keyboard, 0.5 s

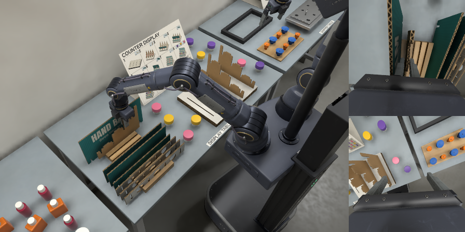R 488 854 1316, -10 98 17, 87 0 49, 110. L -225 1052 810, 0 100 0, 74 0 -67, 14. Base. Camera 1183, 0 78 63, 100 0 0

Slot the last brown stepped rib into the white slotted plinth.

L> d1 f4 w1 x14
